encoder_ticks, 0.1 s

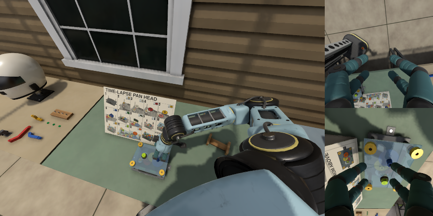R joints 44 64 -76 138 -128 71 112, 321 -135 117, 15 23 -96, -79 61 3, 45, tips 19 -31 131, 19 31 131, -19 30 131, -19 -30 131. L joints 96 120 -68 126 -76 113 44, 236 472 371, 0 0 -100, 82 57 0, 40, tips 19 28 131, 19 -28 131, -19 -28 131, -19 27 131. Torso joints 798. Base. Head -30 48. Camera 120 -39 676, 58 -33 -74, -50 -87 0
2544,2772,1189,3620,588,2853,3320,45,19,-31,131,19,31,131,-19,30,131,-19,-30,131,3138,3411,1275,3483,1189,3335,2546,40,19,28,131,19,-28,131,-19,-28,131,-19,27,131,798,0,0,2048,1707,2594

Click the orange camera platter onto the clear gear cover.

2494,2926,1170,3647,597,2773,3233,46,19,-31,131,19,31,131,-19,31,131,-19,-31,131,3138,3410,1275,3483,1188,3335,2547,40,19,28,131,19,-28,131,-19,-28,131,-19,29,131,798,0,0,2048,1707,2594
